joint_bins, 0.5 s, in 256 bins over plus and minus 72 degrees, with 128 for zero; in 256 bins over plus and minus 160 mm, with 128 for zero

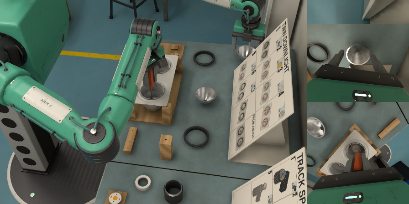R joints 82 27 -76 113 86 -103 121, 490 -57 946, 1 -1 -100, -59 -81 0, 25. L joints 81 20 -78 41 -102 89 -79, 806 251 853, 0 0 -100, 98 -17 0, 87. Torso joints 565. Base. Camera 738 -957 1868, -18 65 -74, 98 19 -6

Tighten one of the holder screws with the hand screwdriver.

127 128 129 127 128 127 145 0 128 128 128 128 128 128 128 201 128 128 128 128
